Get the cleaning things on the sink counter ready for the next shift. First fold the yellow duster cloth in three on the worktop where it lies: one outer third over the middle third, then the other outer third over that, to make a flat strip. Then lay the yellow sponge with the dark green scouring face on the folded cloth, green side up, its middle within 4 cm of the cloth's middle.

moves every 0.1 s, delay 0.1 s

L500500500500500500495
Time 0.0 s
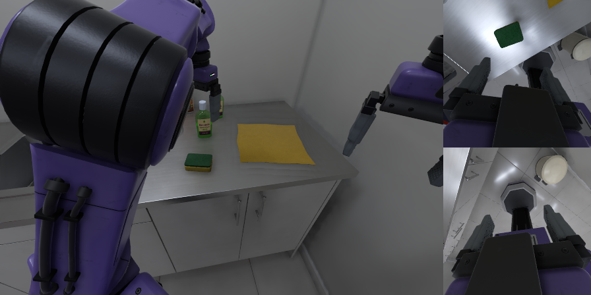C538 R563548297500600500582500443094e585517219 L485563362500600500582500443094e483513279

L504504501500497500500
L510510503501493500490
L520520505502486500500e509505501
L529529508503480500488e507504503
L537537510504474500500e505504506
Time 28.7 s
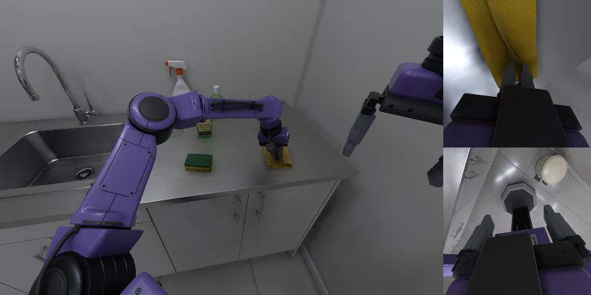C538 R563548297500600500582500443094e585517219 L553615375534594504586470458020e463548331

L481496499505500510500
L477490500506500512500
L476483500505500512500
L481480499504500510500
L488482499503500507500
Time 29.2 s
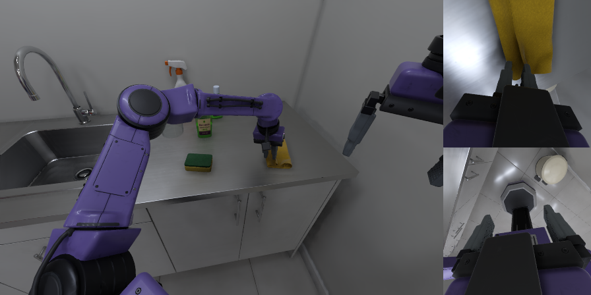C538 R563548297500600500582500443094e585517219 L544611374519597512589488457020e461542328

hold
hold
hold
hold
hold
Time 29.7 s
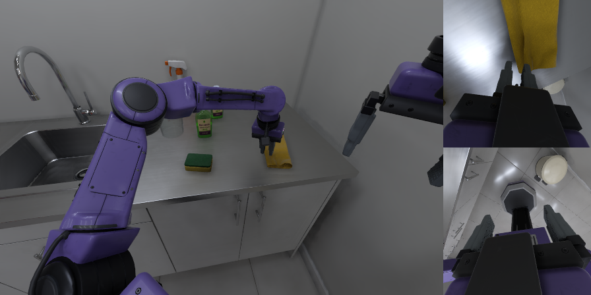C538 R563548297500600500582500443094e585517219 L542608374516598513590491456020e461540327

L508501498500500501497
L518503495499500503494
L532505492499500505500
L540508490499500507500
L541514489500500506500e548518494
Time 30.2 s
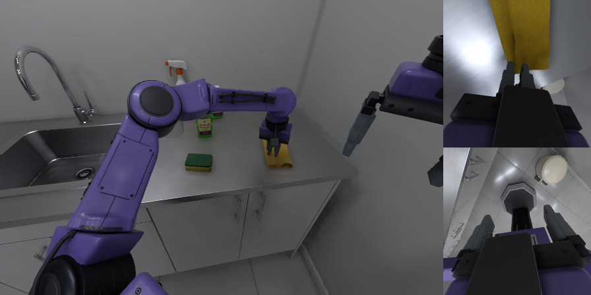C538 R563548297500600500582500443094e585517219 L552610372511599512590496457014e473543325

L534519490500500505500
L522522494
L512520497500500501497
L505513499
hold
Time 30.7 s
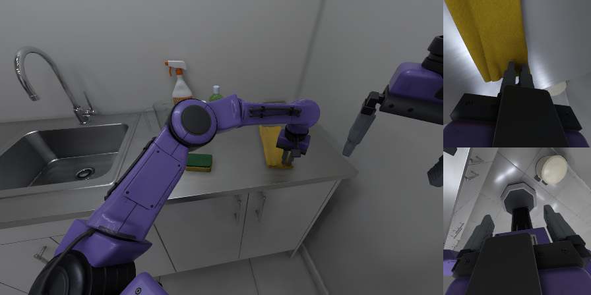C538 R563548297500600500582500443094e585517219 L562618369506599512590500457011e485550324

hold
hold
hold
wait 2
L500491500
L498482500501501500507
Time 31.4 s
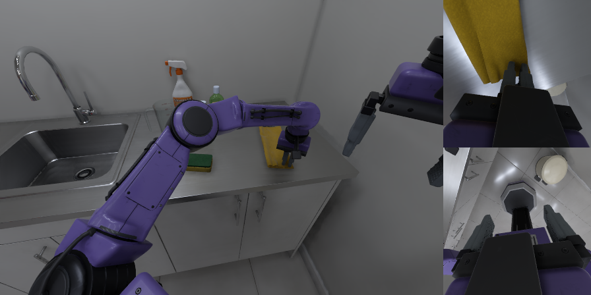C538 R563548297500600500582500443094e585517219 L561617370506599512590500457012e485550324

L490471500501504499500
L478467500501509498513
L463470500502515496500e448477508
L451477500503520495512e432482511
L444483500503523495500
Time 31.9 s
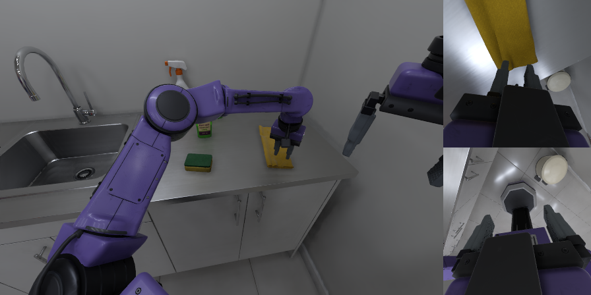C538 R563548297500600500582500443094e585517219 L548605370513598514580497440043e469541326

L442487499503525495510
L441490499503525495500
L441494498503525495509
L440497498503525495500e427525498
L440500498503525495508
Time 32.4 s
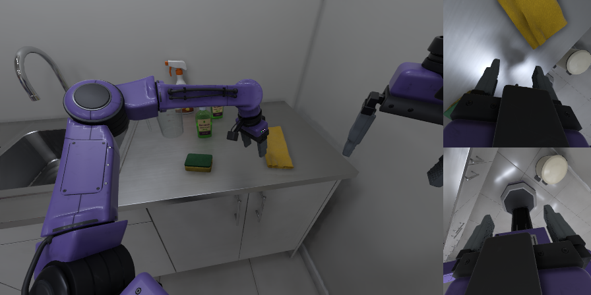C538 R563548297500600500582500443094e585517219 L525601369526596512555496416062e435544326

L440502499503525495500
L440504499503525495508
L440505498503525495500
L441506498503525495507
L443507498503524496500
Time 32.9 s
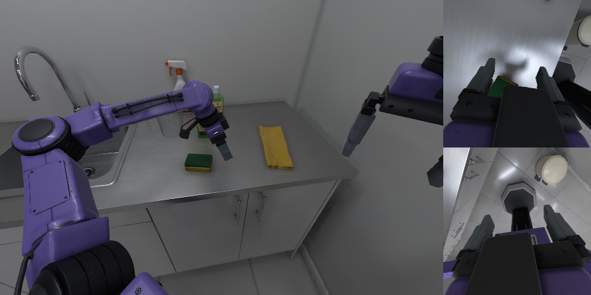C538 R563548297500600500582500443094e585517219 L498602368538592505519498402085e408562320

L447507498502522496503
L458505499502518497500
L470504499501513498500
L483502499
hold
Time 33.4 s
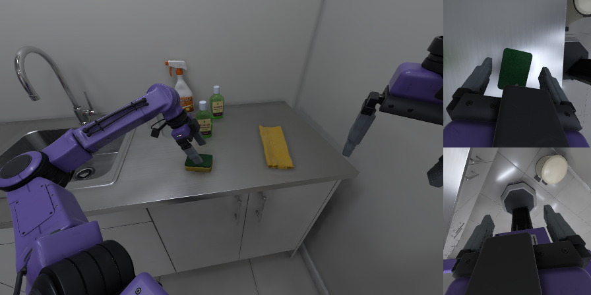C538 R563548297500600500582500443094e585517219 L481604368543590498494501400088e399576313

hold
hold
L499509501500501500500
L498517501
L498526501
L498528500499501501500
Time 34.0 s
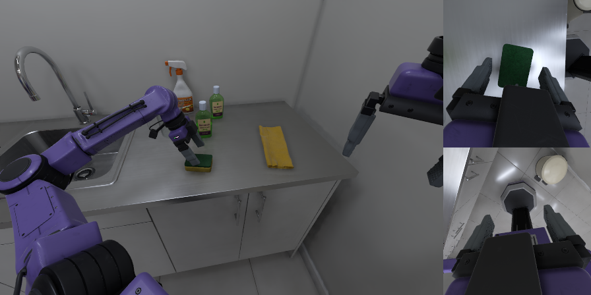C538 R563548297500600500582500443094e585517219 L480608368543590497493501400088e398578312

L498527500
L498523500
L498515500
hold
hold
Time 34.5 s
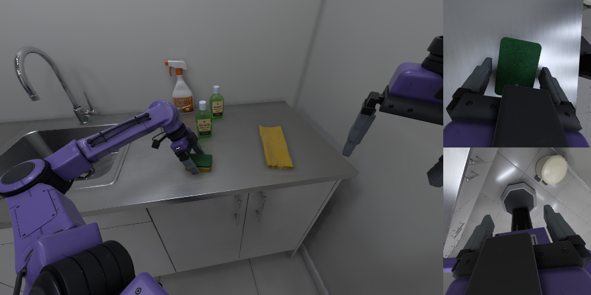C538 R563548297500600500582500443094e585517219 L479618368542591496492500400088e397580311

L500499500500500500487
hold
hold
hold
L500500500500500500470
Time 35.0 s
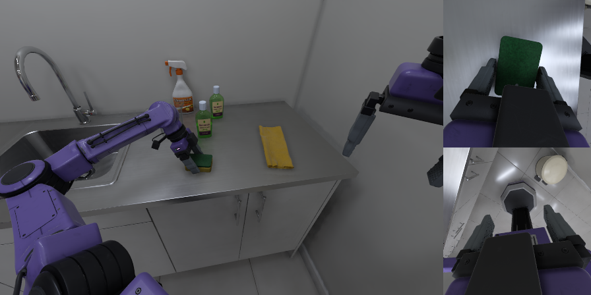C538 R563548297500600500582500443094e585517219 L479618368542591496492500400061e397580311

hold
hold
hold
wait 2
L500492499
L502481500
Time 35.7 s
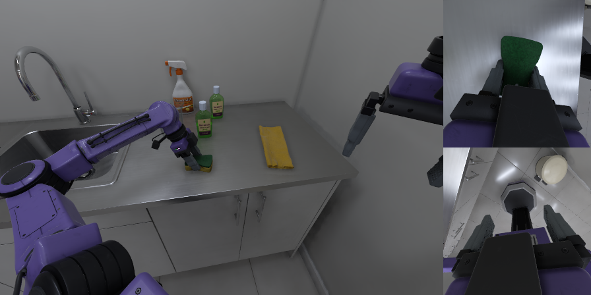C538 R563548297500600500582500443094e585517219 L479616368542591496492499400047e397580311

L508467502501497500500
L516459505501492500500
L532466511501483500500
L547479517500475500500
L557493521500469500500
